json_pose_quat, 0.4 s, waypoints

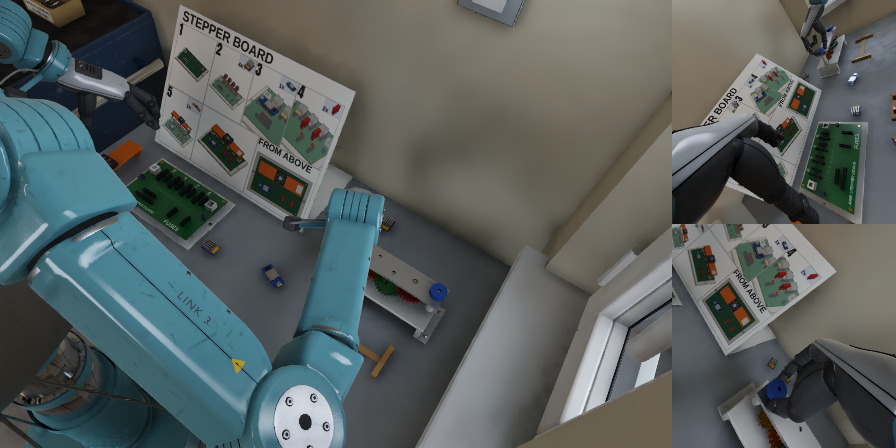R 334 -466 119, 0 0 -100, 100 4 0, 11, tips 12 29 124, 18 65 125, 7 44 70. L 367 -15 180, 0 0 -100, -59 80 0, 96, tips 15 12 123, 21 -106 124, 4 -106 125. Base. Camera -119 -539 786, 57 12 -81, 31 -95 7
{"right": {"position": [0.334, -0.466, 0.119], "rotation": [0.000, -0.691, -0.723, 0.001], "gripper": 0.011, "thumb": [0.012, 0.029, 0.124], "index": [0.018, 0.065, 0.125], "middle": [0.007, 0.044, 0.070]}, "left": {"position": [0.367, -0.015, 0.180], "rotation": [0.001, -0.312, 0.950, -0.001], "gripper": 0.096, "thumb": [0.015, 0.012, 0.123], "index": [0.021, -0.106, 0.124], "middle": [0.004, -0.106, 0.125]}, "base": [0.000, 0.000, 0.000]}

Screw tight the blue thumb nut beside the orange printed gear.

{"right": {"position": [0.333, -0.465, 0.119], "gripper": 0.017, "thumb": [0.018, 0.023, 0.124], "index": [0.015, 0.070, 0.125], "middle": [0.007, 0.044, 0.069]}}
